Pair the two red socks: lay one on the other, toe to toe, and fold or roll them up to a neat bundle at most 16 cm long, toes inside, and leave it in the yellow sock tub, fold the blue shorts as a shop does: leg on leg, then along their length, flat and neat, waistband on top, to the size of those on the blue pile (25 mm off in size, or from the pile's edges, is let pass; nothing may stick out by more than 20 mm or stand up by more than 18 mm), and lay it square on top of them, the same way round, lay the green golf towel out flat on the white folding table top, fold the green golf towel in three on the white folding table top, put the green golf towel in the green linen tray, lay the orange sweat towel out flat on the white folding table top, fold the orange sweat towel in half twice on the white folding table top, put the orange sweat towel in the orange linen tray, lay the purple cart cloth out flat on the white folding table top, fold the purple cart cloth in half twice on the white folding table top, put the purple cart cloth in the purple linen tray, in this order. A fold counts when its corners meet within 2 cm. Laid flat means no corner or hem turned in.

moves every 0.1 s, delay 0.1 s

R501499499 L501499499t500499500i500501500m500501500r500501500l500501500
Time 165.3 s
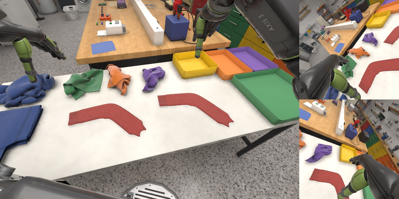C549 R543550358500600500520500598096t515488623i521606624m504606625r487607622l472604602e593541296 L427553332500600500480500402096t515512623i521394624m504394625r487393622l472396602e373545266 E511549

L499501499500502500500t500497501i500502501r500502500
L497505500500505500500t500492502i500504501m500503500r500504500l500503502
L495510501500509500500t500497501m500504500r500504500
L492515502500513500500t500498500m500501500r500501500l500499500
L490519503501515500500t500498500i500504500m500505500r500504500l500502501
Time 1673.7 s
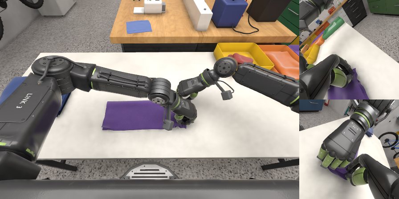C555 R541619331500600500400500498000t515544622i521558626m504555625r488551621l473553609e619566284 L537621308502600499400502498000t516457621i521442624m504443624r487444622l472442610e437561315 E500555

Lr500502500l500502500
Lt501491497r500502500
Li499508497m500503499l500502500
L497502499i499509497
L497501499t501490496r500501500
L498501499
hold
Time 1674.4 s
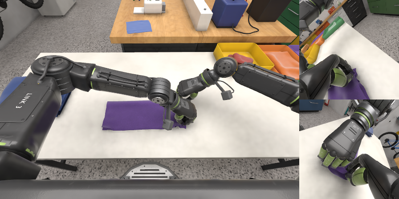C555 R541619331500600500400500498000t515544622i521558626m504555625r488551621l473553609e619566284 L537621308502600499400502498000t516456622i521442625m504444624r487447622l472445610e437560315 E500555

hold
R499497499 L499499499
R499496499 L499497499
R499494500 L499494498r500501500l500501500
R498493500 L500491498
R498492499500501499500 L500489498m500503499
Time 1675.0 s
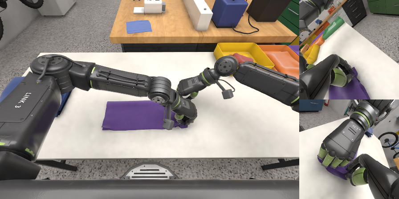C555 R541617332500600500400500498000t515544622i521558626m504555625r488551621l473553609e619566284 L536620308501600499400501499000t516456622i521443625m504444624r487447622l472446610e437560315 E500555

R498491499 L500489498
R499490499 L499489498
R499491499 L499489498i499510497
R499492499 L500490499
R499493499 L500492499
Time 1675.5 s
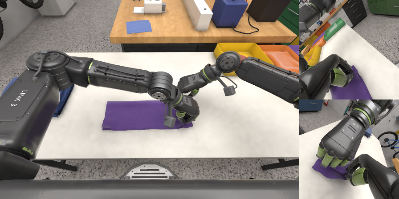C555 R540613331500600500400500499000t515544622i521558626m504555625r488551621l473553609e619564284 L537614307501600500400501499000t516456622i521443625m504445624r487448622l472446610e437557316 E500555

R499494499 L499494499t501489496m501503499
R499496499 L499496499r500501500
Ll500501500
Li500510496
Lt501488495i500511496
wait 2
L499502499501500500500
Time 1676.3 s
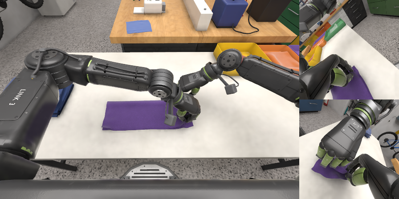C555 R540611331500600500400500499000t515544622i521558626m504555625r488551621l473553609e619564285 L537612307501600499400501499000t516456622i522443625m504445624r487449622l472447610e437555316 E500555

L498506499
R499498499 L498508500
R498498499500500501500 L498508500
L498507500
L498507500
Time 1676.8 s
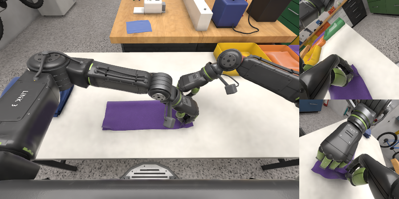C555 R540611331500600500400500499000t515544622i521558626m504555625r488551621l473553609e619564284 L536616308501600500400501499000t516456622i522443625m504445624r487449622l472447610e437557316 E500555

L498505500500501501500
hold
L499500498500500500500
hold
hold
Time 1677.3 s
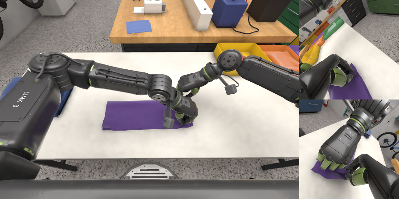C555 R540611331500600500400500499000t516544622i521558626m504555625r488551621l473553609e619564284 L536618308500600501400500499000t516456622i522443625m504445624r487449622l472447610e437558316 E500555

hold
L499499499500500501500t501493497i499507497m500501499r500498500l500498500
R499497500 L500499499t500505501i499499499m500495501r500491500l500495500
L502500499500500501500t499511502i499495500m500493501r500489500l500490500
R499497499 L503500499t499522502i499485500m500486500r501485500l500485500
R499497499500499499500 L504499499500500501500t499513502i500492501m500494501r501492500l501493500
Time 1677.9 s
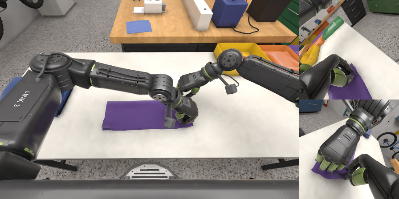C555 R540611331499600500400499499000t515544622i521558626m504555625r488551621l473553609e619564284 L537618308499600500400499499003t516460623i521442625m504441625r487442621l472442609e438558316 E500555

R499496498 L505498499500500501500t500517500i500485500m500486500r501489500l500489500
R499496498 L506498499500500501500t500504500i500497500m500496500r500495500
R499495498e501495500 L507498499t500510500i500490500m500488500r499488500l500487500
R498495498 L508498499t500503500i500497500m500496500r499495500l500493500
R498493499 L508498499t500506500i500494500m500493500r500493500l500492499
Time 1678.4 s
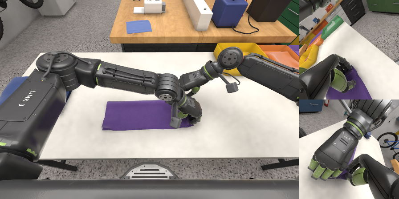C555 R540610331500600500400500498000t515544622i521558626m504555625r488551621l473553609e619562285 L540618308497600500400497499037t515479624i521427626m504427625r488428622l472426610e442558316 E500555

R498492499 L508498499
R498488498 L509497498
R497485497 L510496497500499500500t500502500l500499500
R498487498 L508496496r500499500e510495501
R498491498 L505497497500500500500
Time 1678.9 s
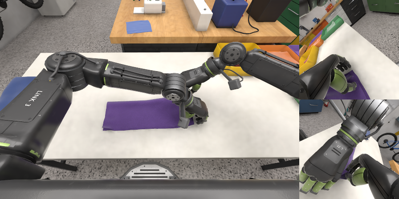C555 R539605331500600500400500498000t515544622i521558626m504555625r488551621l473553609e619561285 L545617307497600500400497499049t515485624i521421626m504420625r488421621l472418609e448558316 E500555

R498495498
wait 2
L499499499
hold
Li500499500
L500499499502500501500
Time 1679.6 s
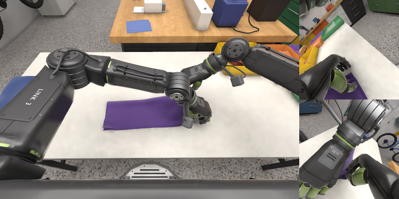C555 R539602330500600500400500498000t515544622i521558626m504555625r488551621l473553609e619560286 L547616307497600500400497499050t515486624i521421626m504420625r488420621l472418609e449556317 E500555

L500498500504500502500t500501500i500498500m500499500r500499500l500499500
L500498501505500503500i500499500
L499499501507501504500t500502500i500498500m500498500r500498500l500498500
L499499502508501504500i500499500m500499500
L500498502508501504500t500502500i500498500m500498500r500498500e510498499
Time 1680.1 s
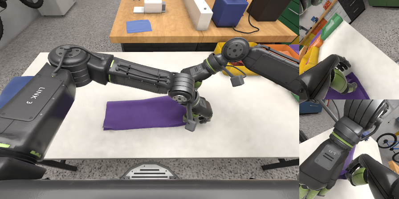C555 R539602330500600500400500498000t515544622i521558626m504555625r488551621l473553609e619560286 L547616308492599508400492499052t515487624i521420626m504419625r488419621l472417609e452553317 E500555

L500498503509501505500i500499500m500499500e512505498
L501499503509501505500i500499500m500499500l500499500e511509498
L500501504509501506500m500499500r500499500e510511498
L499501504508501506500t500501500i500499500l500498500e509511498
L499502504507502505500e508509498
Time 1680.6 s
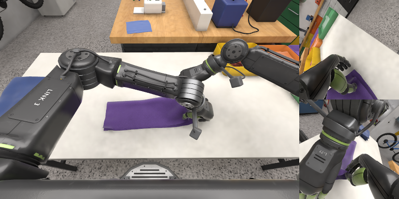C555 R539603330500600500400500498000t515544622i521558626m504555625r488551621l473553609e619560286 L547616311483596524401483499055t515488624i521418625m504418625r488417621l472415609e457556316 E500555

L498504504507502504500e506507498
L498504503505501503500e505507498
L499503501503500502500e503508498
L499501500e502506499
hold
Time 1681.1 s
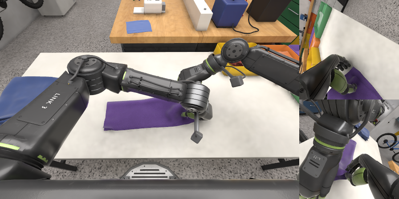C555 R539602330500600500400500498000t515544622i521558626m504555625r488551621l473553609e619560286 L546619313477591533403476499057t515489624i521417625m504417625r488417621l472414609e460561315 E500555

hold
hold
L498499501t500499500i500501500m500501500r500501500l501502500e499504499
L496500502501501500500i500500499m499500500r500504500l501505500e496508499
L494501502t501494500i500503500m500501500r500506500l500506500e495509499
